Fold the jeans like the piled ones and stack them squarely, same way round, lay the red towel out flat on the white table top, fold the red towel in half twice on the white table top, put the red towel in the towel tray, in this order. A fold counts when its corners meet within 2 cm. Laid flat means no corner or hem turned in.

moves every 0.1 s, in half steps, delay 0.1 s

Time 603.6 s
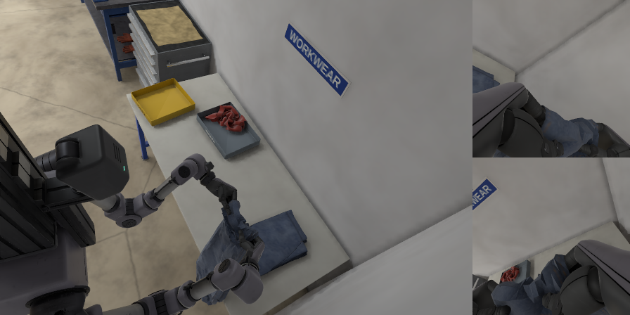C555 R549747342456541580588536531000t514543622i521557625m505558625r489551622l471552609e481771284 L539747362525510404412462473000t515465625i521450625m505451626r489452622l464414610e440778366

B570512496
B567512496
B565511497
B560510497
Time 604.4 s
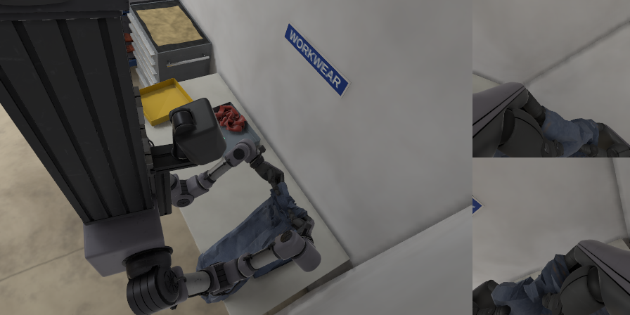C555 R594747364457541581589536529000t514543622i521557625m505558625r489551622l471552609e528771307 L585747384523509403411462475000t515465625i521450625m505451626r489452622l464414610e488778391

B518503499
B507501499
hold
hold
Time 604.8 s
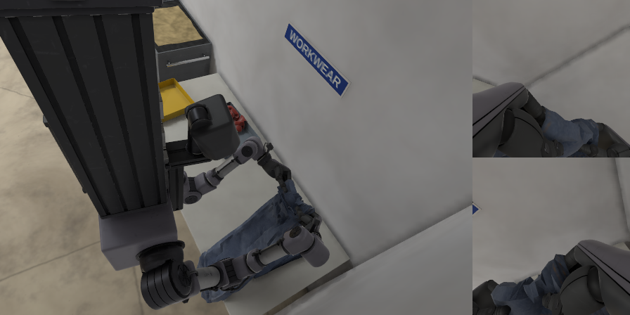C555 R600747367457541581589536529000t514543622i521557625m505558625r489551622l471552609e535771311 L591747387523509403411462475000t515465625i521450625m505451626r489452622l464414610e495778395

hold
hold
hold
R500500500500500500500
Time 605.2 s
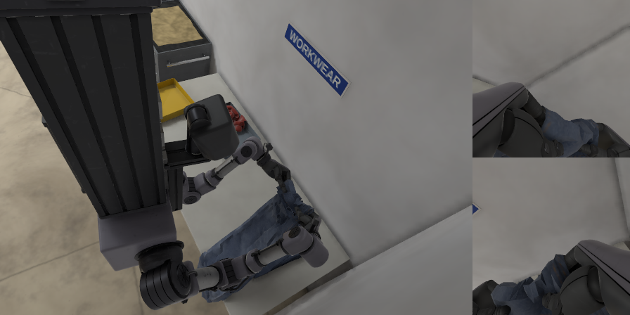C555 R600747367457541581589536529000t514543622i521557625m505558625r489551622l471552609e535771311 L591747387523510403411462475000t515465625i521450625m505451626r489452622l464414610e495778394

hold
hold
R502498501
hold
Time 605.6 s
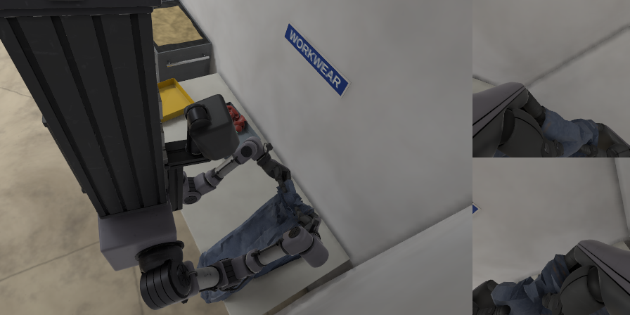C555 R600747367457540581589536529000t514543622i521557625m505558625r489551622l471552609e535771311 L591747387523510403411462475000t515465625i521450625m505451626r489452622l464414610e495778394

hold
hold
hold
hold
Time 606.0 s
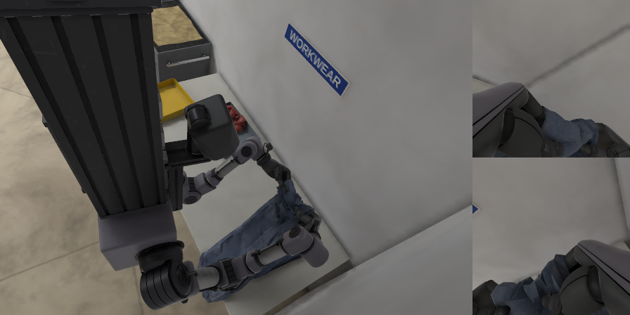C555 R600747367457540581589536529000t514543622i521557625m505558625r489551622l471552609e535771311 L591747387523510403411462475000t515465625i521450625m505451626r489452622l464414610e495778394

hold
hold
hold
hold
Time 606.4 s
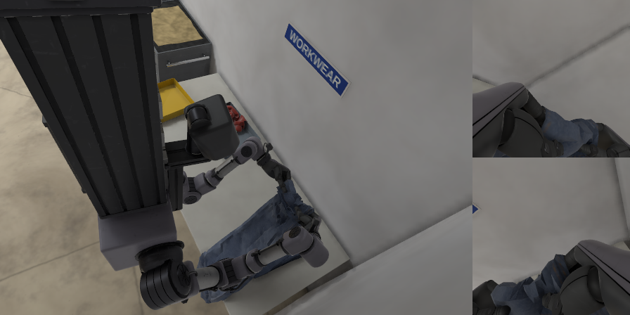C555 R600747367457540581589536529000t514543622i521557625m505558625r489551622l471552609e535771311 L591747387523510403411462475000t515465625i521450625m505451626r489452622l464414610e495778394

hold
hold
hold
hold
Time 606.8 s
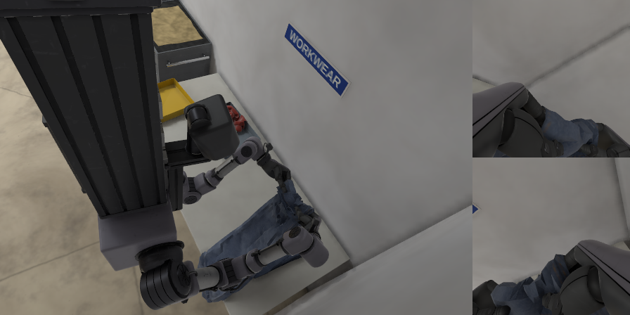C555 R600747367457540581589536529000t514543622i521557625m505558625r489551622l471552609e535771311 L591747387523510403411462475000t515465625i521450625m505451626r489452622l464414610e495778394

hold
hold
hold
hold
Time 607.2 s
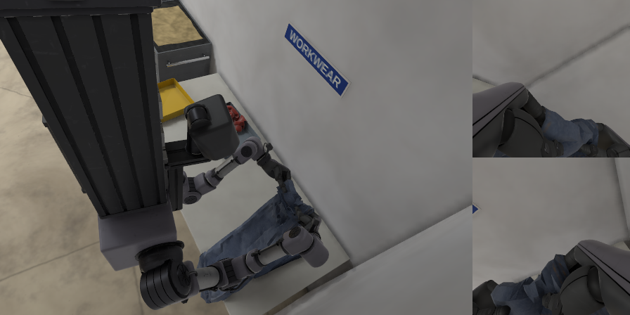C555 R600747367457540581589536529000t514543622i521557625m505558625r489551622l471552609e535771311 L591747387523510403411462475000t515465625i521450625m505451626r489452622l464414610e495778394

hold
hold
hold
hold
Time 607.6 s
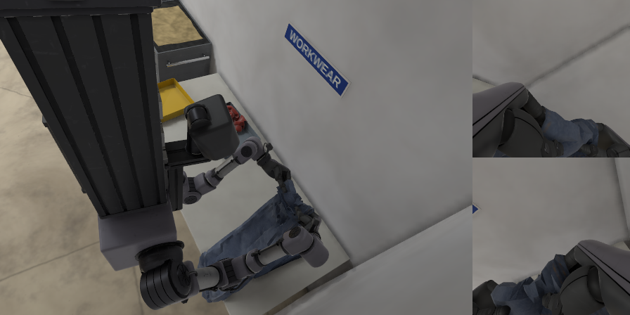C555 R600747367457540581589536529000t514543622i521557625m505558625r489551622l471552609e535771311 L591747387523510403411462475000t515465625i521450625m505451626r489452622l464414610e495778394

hold
hold
hold
hold
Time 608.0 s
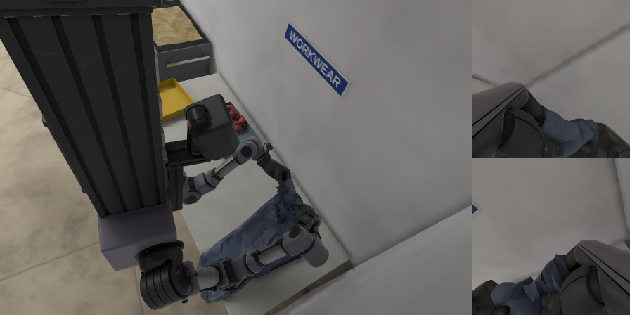C555 R600747367457540581589536529000t514543622i521557625m505558625r489551622l471552609e535771311 L591747387523510403411462475000t515465625i521450625m505451626r489452622l464414610e495778394

hold
hold
hold
hold
